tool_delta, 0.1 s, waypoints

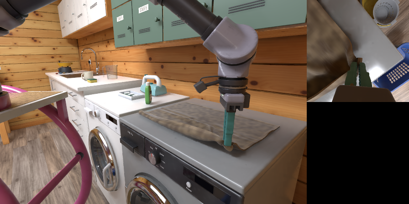R 198 232 428, 0 100 0, -17 0 -98, 4. Camera 284, -1 26 97, 100 3 0

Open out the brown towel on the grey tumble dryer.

R506507521500500500501
